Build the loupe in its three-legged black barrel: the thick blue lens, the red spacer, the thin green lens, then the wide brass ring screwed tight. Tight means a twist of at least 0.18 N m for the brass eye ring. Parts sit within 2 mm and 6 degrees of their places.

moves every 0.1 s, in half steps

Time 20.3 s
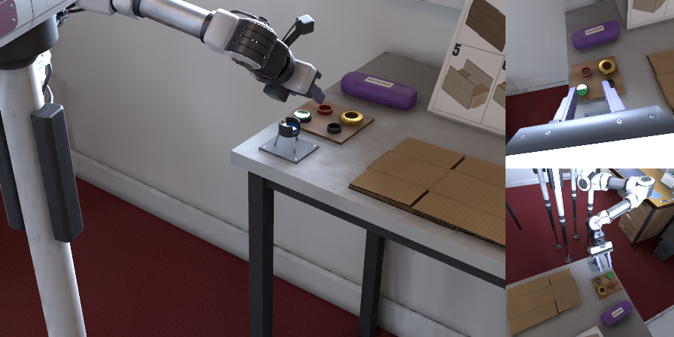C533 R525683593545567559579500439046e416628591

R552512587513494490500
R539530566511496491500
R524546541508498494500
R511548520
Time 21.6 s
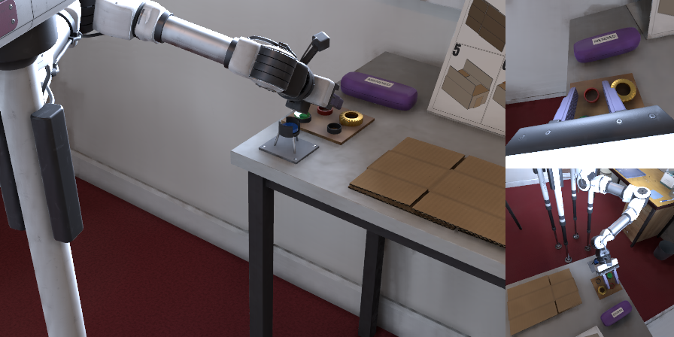C533 R534696608546560565581500442046e422639592

R500514500
R500512500
R500510500
R500508500
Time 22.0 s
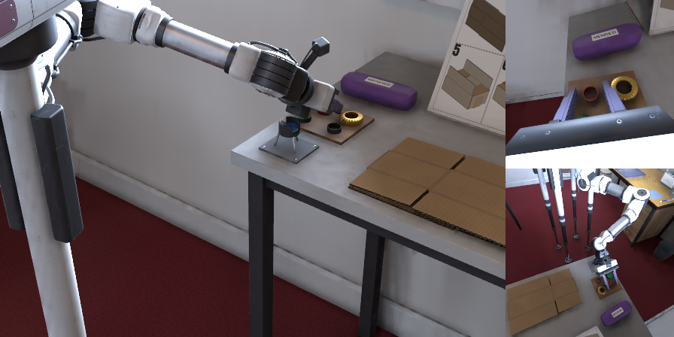C533 R534698608546560565581500442046e422640592

Re500494500
hold
R500498500
hold
hold
R500500500500500500477
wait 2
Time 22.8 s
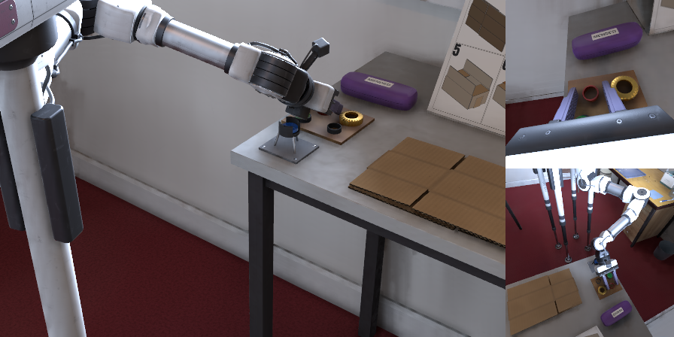C533 R534698608546560565581500442046e422640592

hold
hold
hold
hold
hold
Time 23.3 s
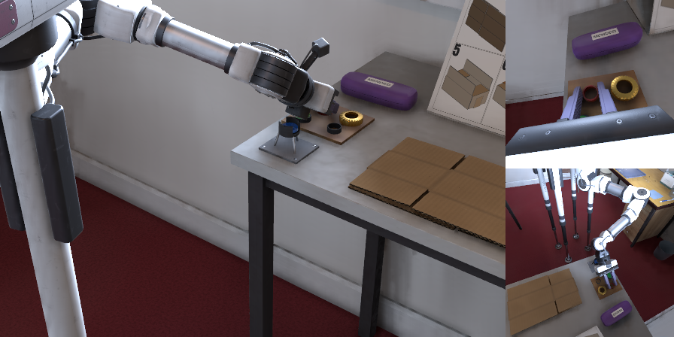C533 R534698608546560565581500442029e422640592

R500490500500500500493
R500474500
R499454499497500500500
R499438499496500501500
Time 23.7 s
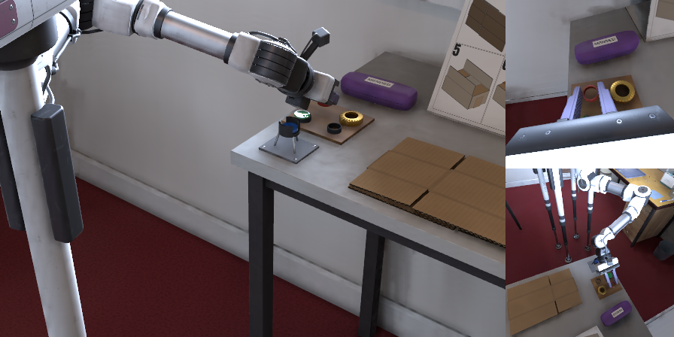C533 R534692608546561565581500442029e421637592

R489432483492502506500
R476440456489504509500e483446494
R463458432486506511500
R454482418485506513500
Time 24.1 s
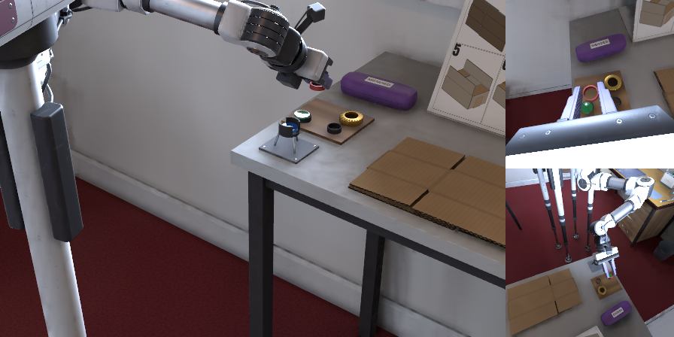C533 R528681598544568558579500439029e418627591

R451498413485506513500
R451504413486504511500
R456504423487504510500
R464506437492502506500
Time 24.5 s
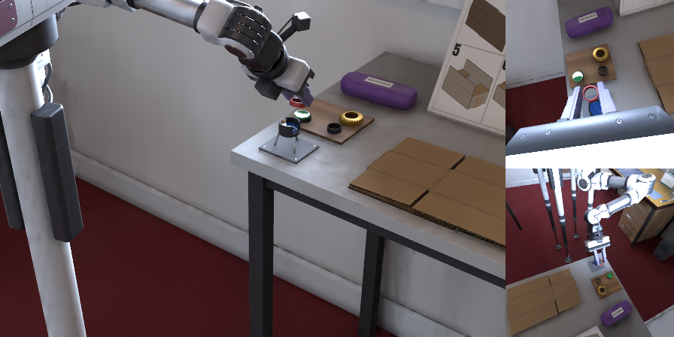C533 R519681581541576550577500437029e414625591

R474512455494500503500
R484518473
R494518489
hold
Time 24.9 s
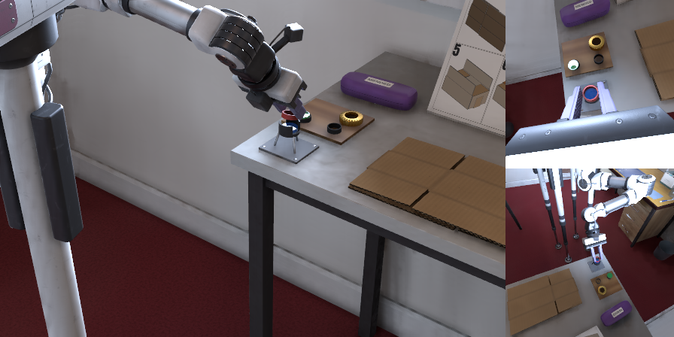C533 R516684577540577549578500437029e414626591

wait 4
R499500499
hold
R500500500
hold
hold
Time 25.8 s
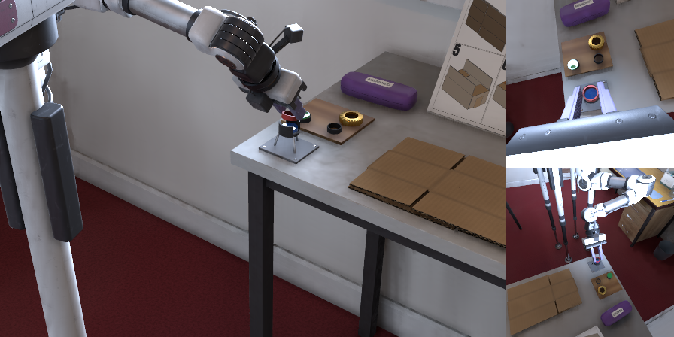C533 R516684576540577549578499437029e414626591

R499504501e499494499
R497508503
R497510503
R499510501
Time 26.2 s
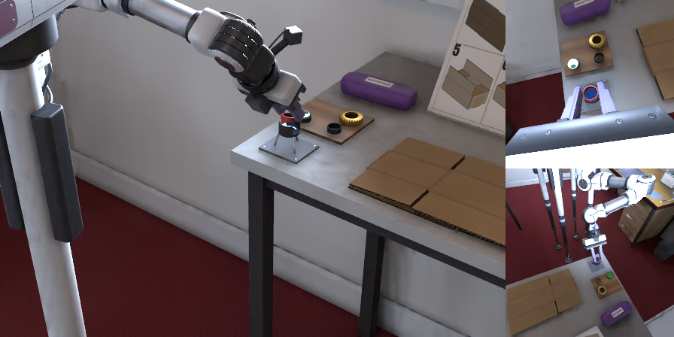C533 R515685577540577549578499437029e413626591

hold
R500504500
R501502501504502499500
R503502503507502496500
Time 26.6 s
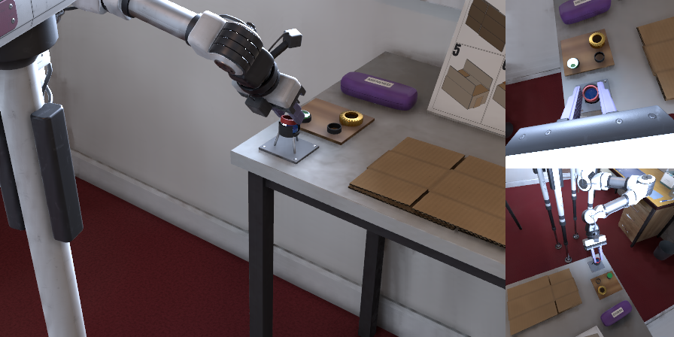C533 R515686577541577549577500436029e413626591

R501500501513500490500
R500502500517498486500
R499504499518500484500
R499506499517500486500
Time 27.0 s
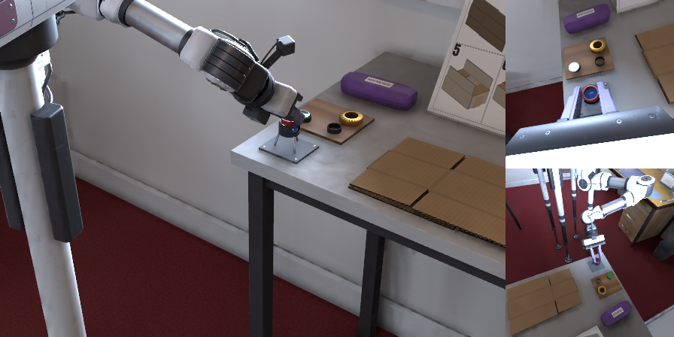C533 R516687577547567557577500436029e414628591

R499508499514500489500
R499508499510500493500
R499506499
R499504501501500499500
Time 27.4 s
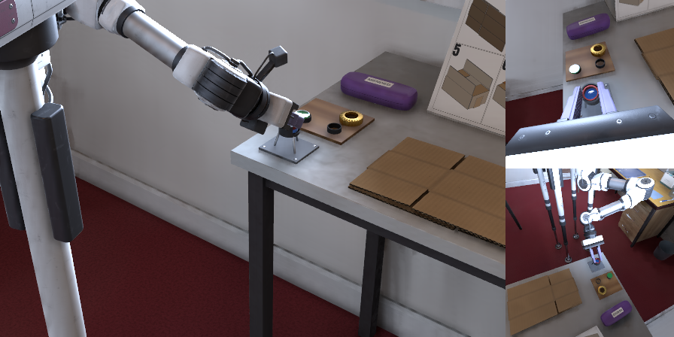C533 R515688577551560562577500436029e414630591

hold
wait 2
R500502500499500501517
hold
hold
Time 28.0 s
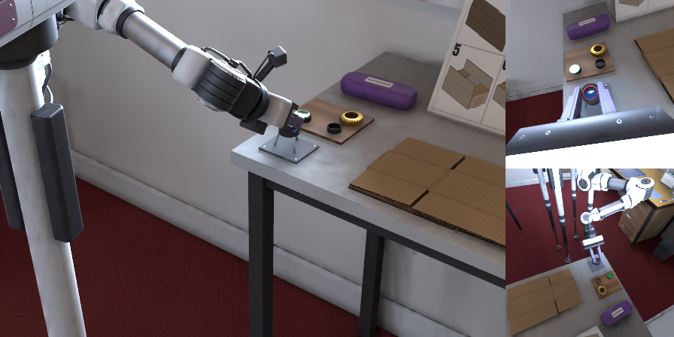C533 R515688577551560562577500436033e414630591

R500502500
hold
hold
R500490503
R503472508501502499500
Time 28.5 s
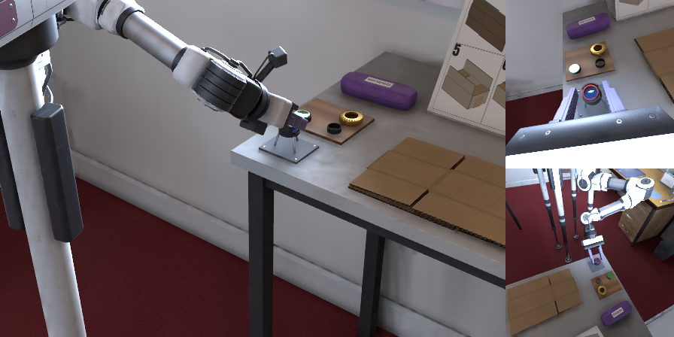C533 R515688577551560561577500436046e414630591

R509464525501512499500
R514476545501526499500e438476492
R519490558503534497500
R520500559503538497500
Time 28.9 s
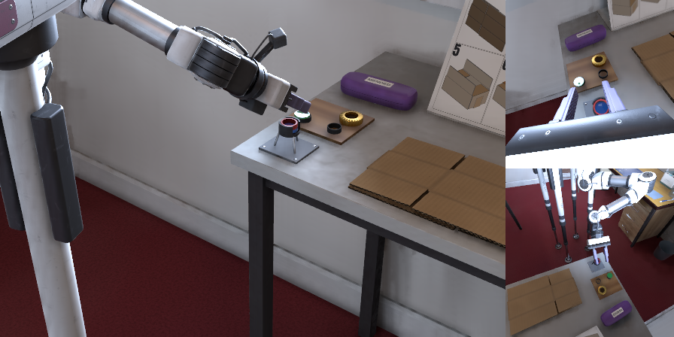C533 R518683585560559554567500426046e404626590

R520504556501540496500
R519508555501542496500e446494489
R516518549501540496500
R513534541503538497500
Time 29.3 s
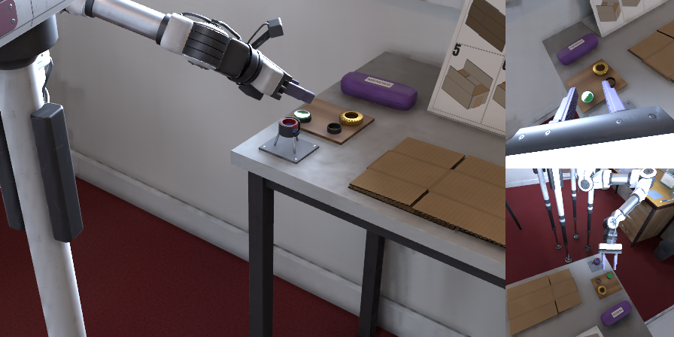C533 R522685596574557536544500410046e393625588

R510546527501528499500
R504542513500514497500
R501530501499504499500
hold
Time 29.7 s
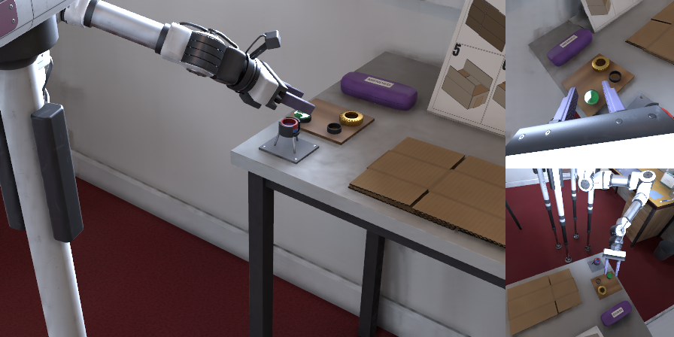C533 R523693600579555526532500405046e392630589

hold
hold
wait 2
R500506500
R499512501
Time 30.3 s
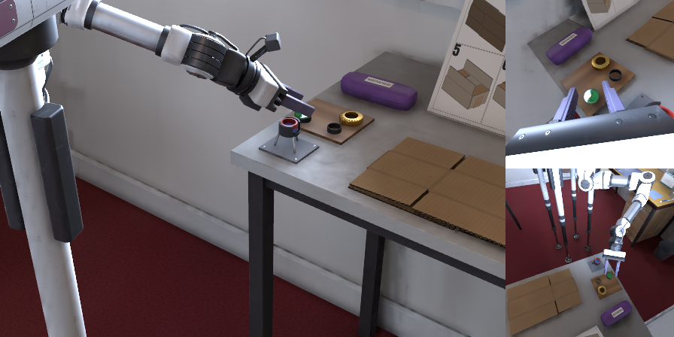C533 R523694600579556526532500405046e392631589

R499516501
R499514501e499510501
R499512501e501504501
R500508500
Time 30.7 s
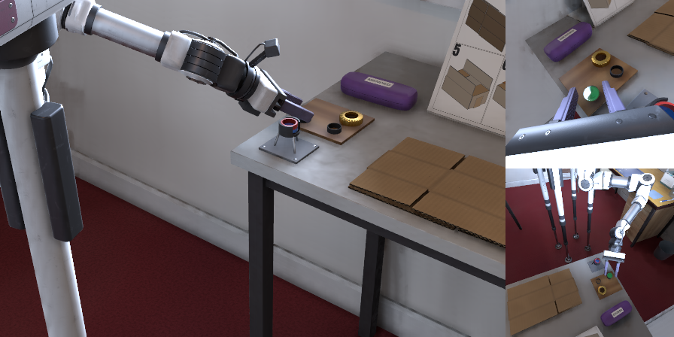C533 R523696600579556526532500405046e392633589

hold
hold
R500500500
hold
hold
R500500500500500500480
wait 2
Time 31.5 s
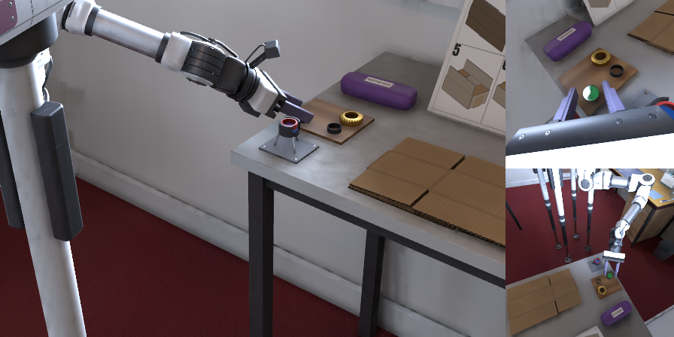C533 R523697600579556526532500405039e392633590

hold
hold
hold
R500492500
R500476500500500500496
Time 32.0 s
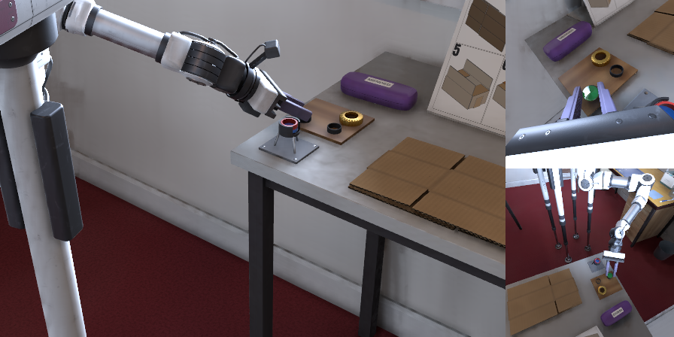C533 R523696600579556526532500405029e392633589

R499458499500494500500
R497444494500482500500e501472496
R493446484500472500500e508480497
R490454470500468500500e516494501
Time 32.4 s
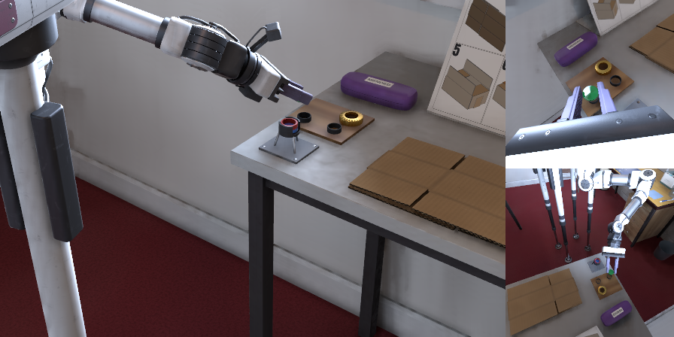C533 R522686598575556535542500409029e392628589

R487470459500466500500e521508507
R484484451501464501500e540512511
R483496446501464501500e557514511
R481500442500464500500e565512511
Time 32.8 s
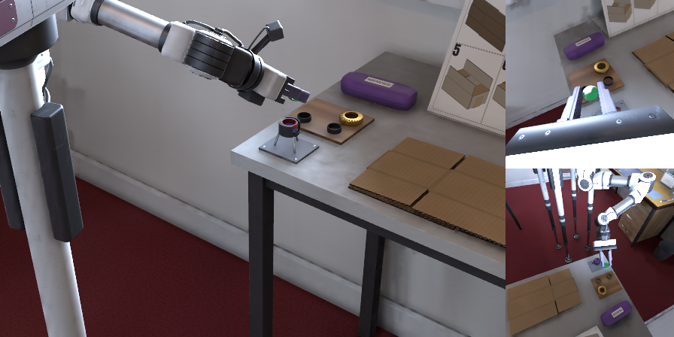C533 R519682589564556552563500422029e399629590

R481502442500466500500e574510508
R483506444500472500500e569508507
R487512456500482500500
R493518473
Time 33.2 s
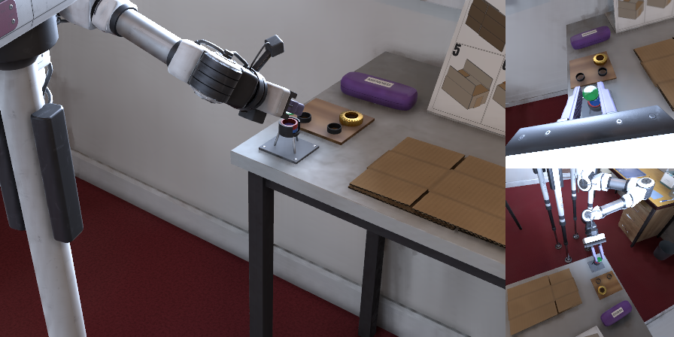C533 R515683578554555564577500436029e412631592

R497516489
hold
hold
R500500500
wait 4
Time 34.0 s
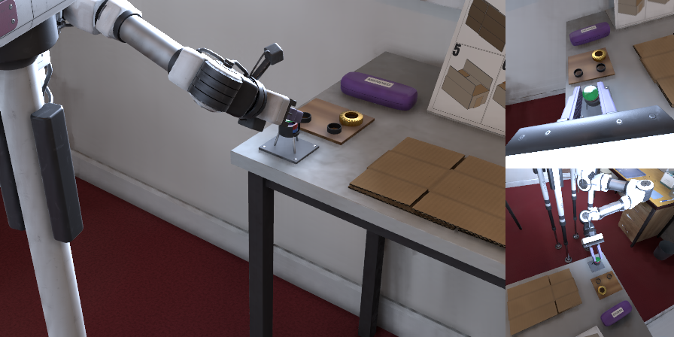C533 R515685576553556564577500436029e413633592

R501506501
R503510500
R503510500
R500506500
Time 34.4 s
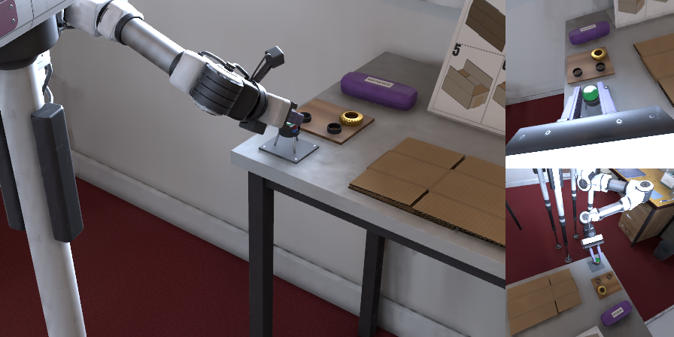C533 R515686577553555564577500436029e414634592

R500504500
hold
hold
R500504500
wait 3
R500504500499500501529
hold
hold
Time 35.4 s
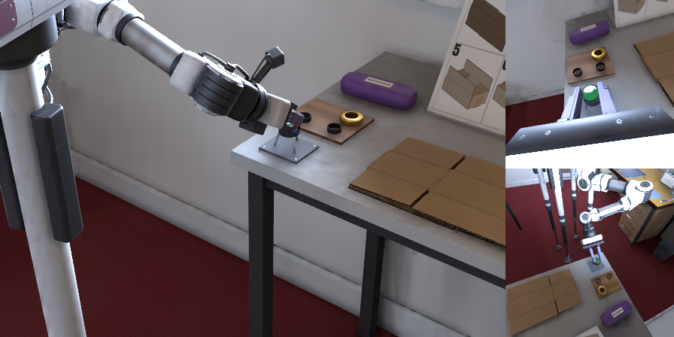C533 R515687577553555564577500436029e414634592

hold
hold
hold
R506492503
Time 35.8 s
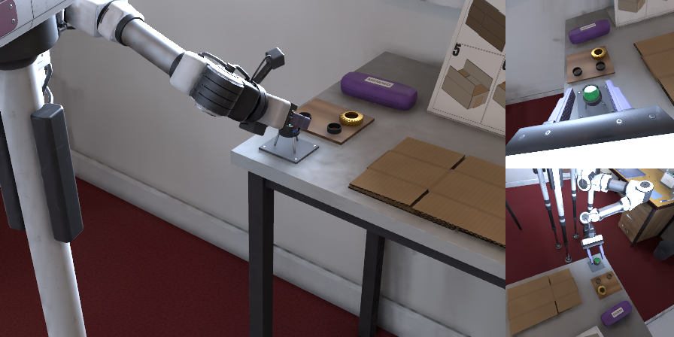C533 R515687577553556564577500436058e414634592

R513476510
R526472520494500506500
R538482529482500516500
R546496534472500523500
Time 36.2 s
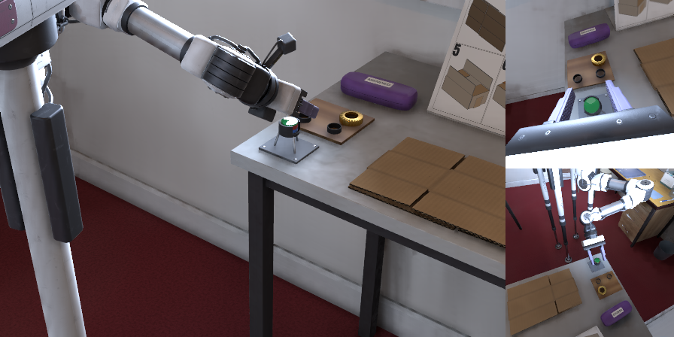C533 R520683580550562561577501437058e415631592

R546502534468500524500
R541504529469500523500
R538504527470500524500
R537504525469500526500
